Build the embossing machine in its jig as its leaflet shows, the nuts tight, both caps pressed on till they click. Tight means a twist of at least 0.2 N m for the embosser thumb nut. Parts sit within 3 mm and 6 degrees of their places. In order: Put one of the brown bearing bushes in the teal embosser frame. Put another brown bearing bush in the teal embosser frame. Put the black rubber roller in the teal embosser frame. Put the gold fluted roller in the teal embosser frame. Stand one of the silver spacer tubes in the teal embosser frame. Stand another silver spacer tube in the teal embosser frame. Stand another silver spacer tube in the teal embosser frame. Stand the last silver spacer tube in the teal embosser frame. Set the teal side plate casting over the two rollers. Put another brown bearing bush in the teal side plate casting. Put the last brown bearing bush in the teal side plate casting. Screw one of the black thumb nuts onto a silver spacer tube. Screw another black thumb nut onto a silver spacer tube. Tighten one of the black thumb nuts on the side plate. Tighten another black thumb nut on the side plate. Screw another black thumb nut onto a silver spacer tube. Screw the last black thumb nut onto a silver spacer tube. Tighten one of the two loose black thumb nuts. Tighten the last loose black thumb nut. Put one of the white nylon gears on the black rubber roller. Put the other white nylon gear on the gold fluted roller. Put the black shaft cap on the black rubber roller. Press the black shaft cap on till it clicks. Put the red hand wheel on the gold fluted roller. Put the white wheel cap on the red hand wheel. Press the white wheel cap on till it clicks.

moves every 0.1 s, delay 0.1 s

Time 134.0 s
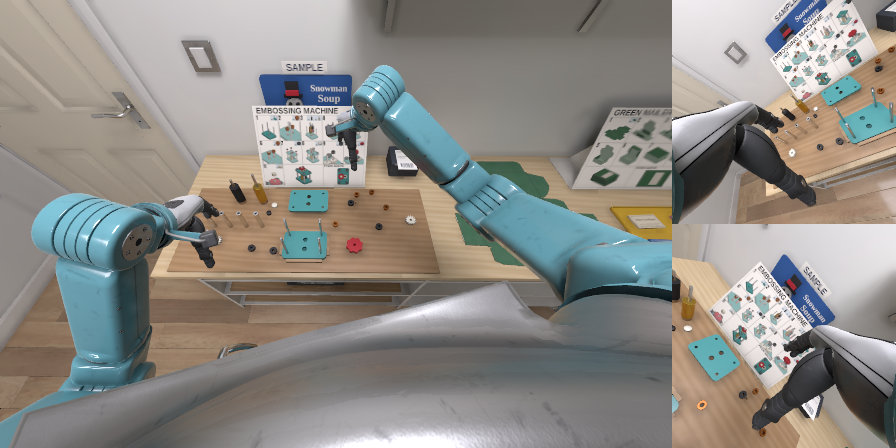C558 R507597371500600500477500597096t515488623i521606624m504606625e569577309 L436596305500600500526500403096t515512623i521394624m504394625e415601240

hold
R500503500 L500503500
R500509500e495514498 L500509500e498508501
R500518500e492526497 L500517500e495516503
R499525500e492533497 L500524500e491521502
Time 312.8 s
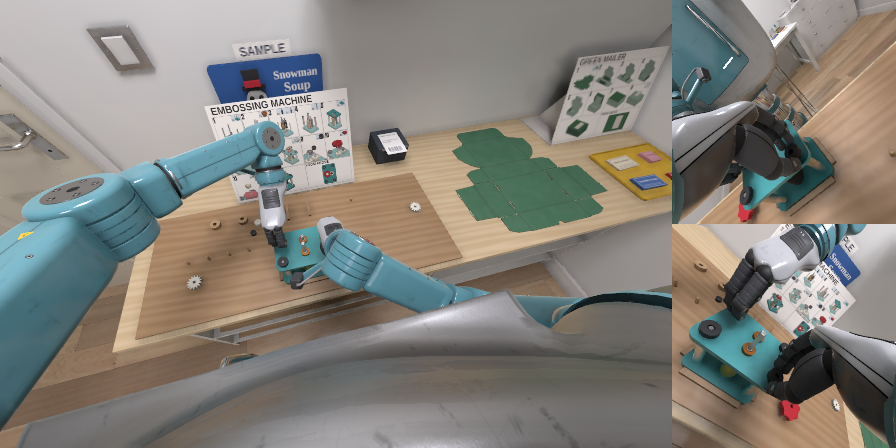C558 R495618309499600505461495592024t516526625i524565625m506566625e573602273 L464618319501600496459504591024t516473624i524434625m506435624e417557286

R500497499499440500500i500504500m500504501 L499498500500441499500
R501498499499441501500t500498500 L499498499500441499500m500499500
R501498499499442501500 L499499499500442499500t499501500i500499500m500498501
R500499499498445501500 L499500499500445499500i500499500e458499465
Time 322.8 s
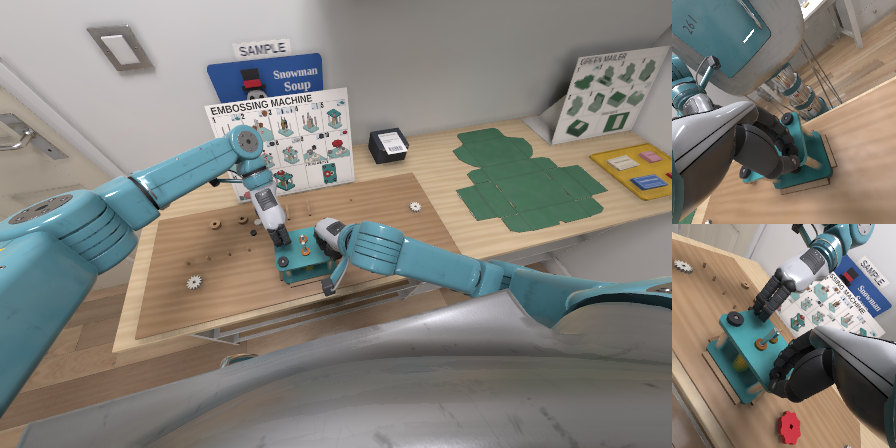C558 R495619309497600504466495594018t515530624i524563625m507563625e572601275 L463619319502600495464505593017t516470624i523437625m506438625e422558287

R500500500501551498500e440515475 L502500499500551501500t498485496m501506498
R500500500500539498500e447511468 L502500499500540501500t498486496i499504499
R500500500500521498500 L501500499499522501500t498487497m500505498
R500501500500507499500 Li500503499
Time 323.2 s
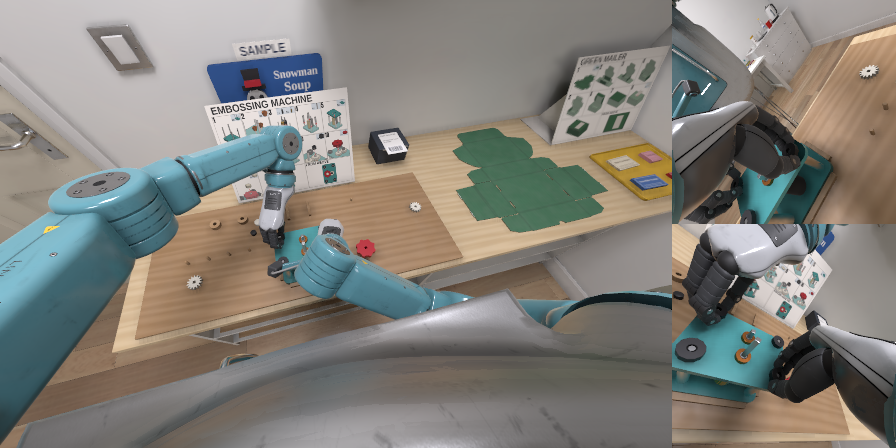C558 R496619309501600505520495598018t515530624i524563625m507563625e553606264 L464619319500600495518505598018t516470624i523437625m506438625e434555291

Lt497488497
Lt497489497m500504498
R500500500500500500500 L501500498501500501500t497490497i499502499
hold
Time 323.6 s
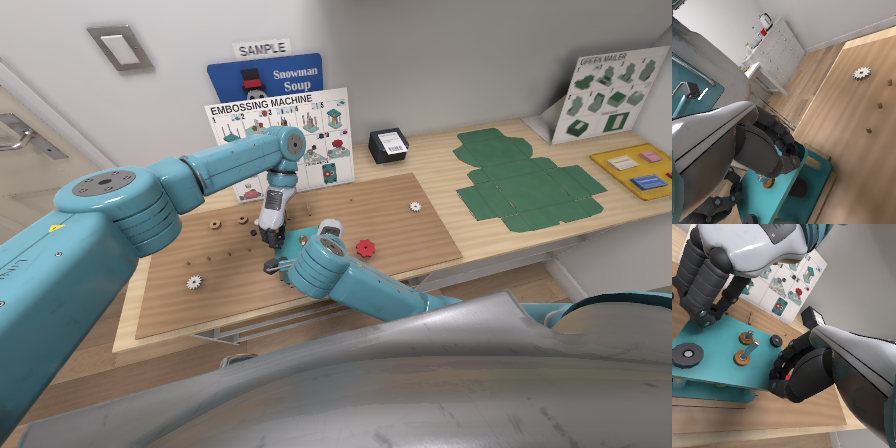C558 R495619308501600505521495598018t515530624i524563625m507563625e552606264 L464619319499600495518505598018t515470624i524437625m506438625e434554290

hold
hold
R500500500500499499500t501511497i499497499m499496498 Lt498491498m500503499
R501500500500494499500t500505499i500499499m500498499 L501500499500496500500t499496499i500501500m500502500
R501498501500475499500t500499500i500501500m501500500 L501498499500476500500t500501500i500499500m500499500
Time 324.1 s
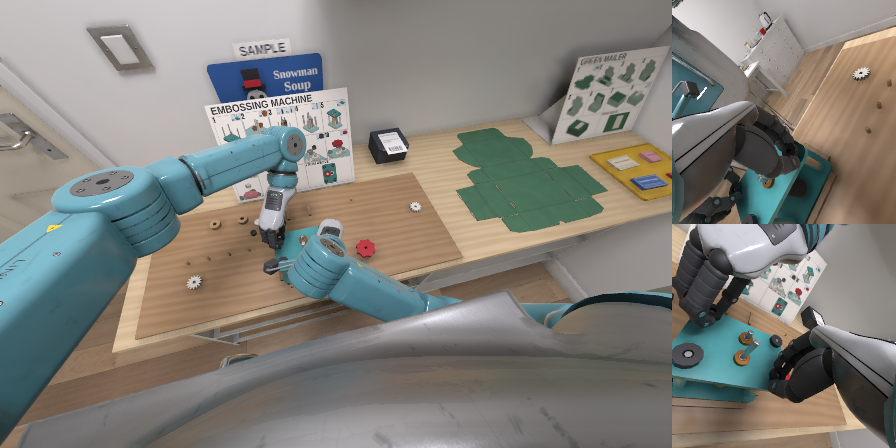C558 R495619308501600505519495598018t515529624i524563625m506563625e553606264 L464619319499600495517505598019t515471624i524437625m506437625e433555290

R501497501500455500500t500499500m501501500 L501496499500455500500t500501500
R501496501500443500500t499499500i500502500m500502500e560487526 L500496499499444500500t500501500i500498500m500498500e455508488
R501496500500440500500t499499500i500502500m500503500e562478533 L499497499499441500500t500501500i500498500m500497500e447508482
R500497499499440500500t499497499i500504500m500504500e557470537 L498498499499441500500t501503500i500496500m500496500
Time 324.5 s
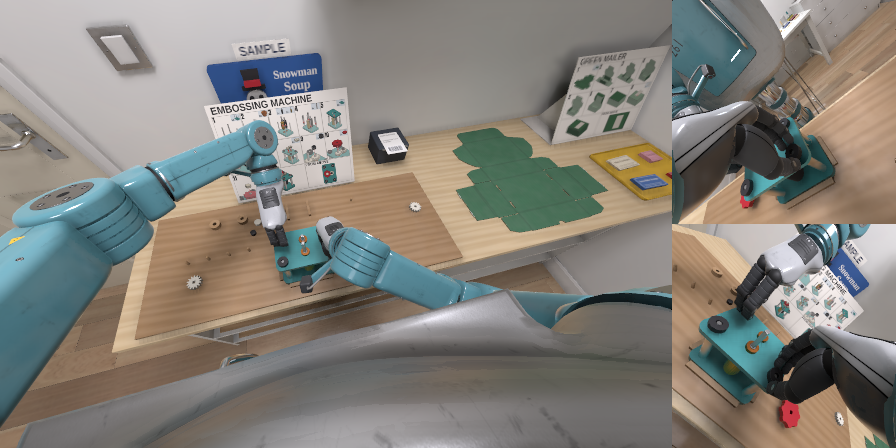C558 R495617309498600505450495587023t515527625i524565625m507565625e574602273 L464618319502600495448505585023t515473625i524434625m506435626e417557286

R500498499499440500500t500495499i500505500m500505500 L498498499500441500500t501504499i500496500m500494499
R501498499499441500500t500497500 L499498499500441500500m500496500
R501498500499442501500m499503500 L499499499500441499500t500501500
R500499501499445501500 L499500498500445499500e459501465
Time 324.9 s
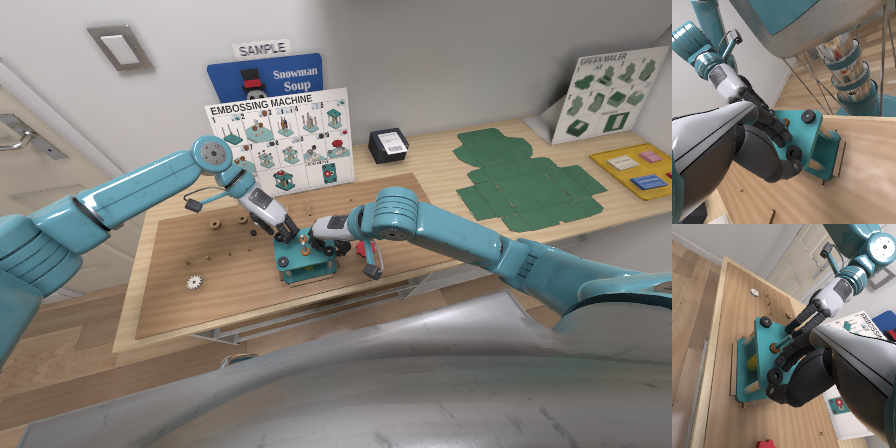C558 R495617309496600502402496521032t515523624i524570625m507570625e589587289 L463617318504600498402504519031t515477624i524431625m506430625e396561272

R500499501499449501500 L499500498500450499500
R500500500499452501500e482486526 L500501498500453499500e478503473
R500500500499453500500 L501501498501454499500i500499501e489521472
R499501500499452500500 L502501498501453500500e502540470
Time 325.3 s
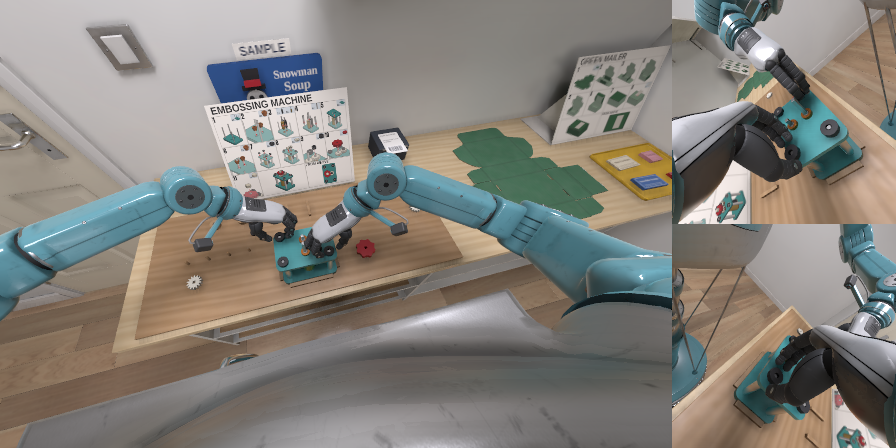C558 R495617309496600499411495454032t515523624i524570625m506571625e583580300 L463618318504600501412504452031t515477625i524430625m506430625e386564261

R499501501499448500500 L501502499501448500500e516551471
R500502501499444500500 L500503501501443500500
R500503500500442499500 L499503502501441500500
R499504499500445499500e450481518 L500503501502444500500
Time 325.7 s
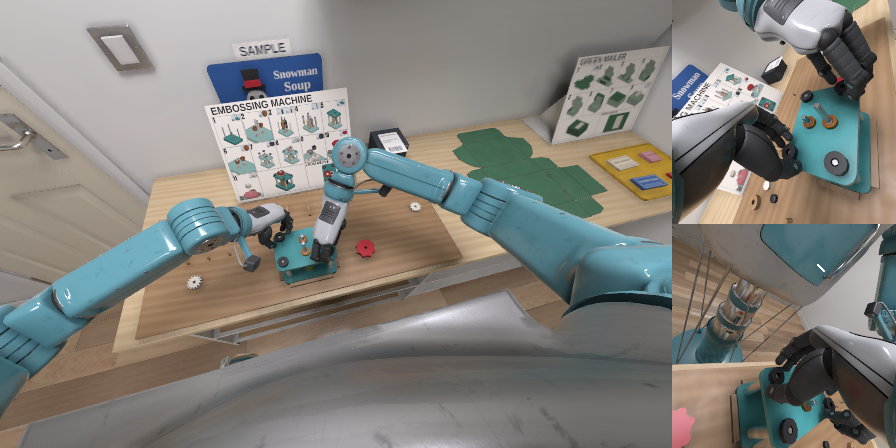C558 R495618309498600495469495405032t515523624i524570625m506571625e565575310 L464619318503600504471504405032t515477625i524429626m506430625e395582253

R499503500500464499500e468483513 L500502500502463501500
L500500499501485501500
hold
hold
